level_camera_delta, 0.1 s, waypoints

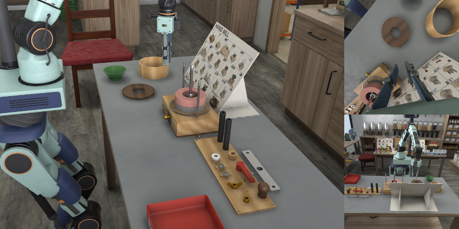R -11 549 1438, 0 100 0, 21 0 98, 26. Base. Camera 1521, 1 49 87, 100 -2 0

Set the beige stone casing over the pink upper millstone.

R467501570500494501500 B500500500
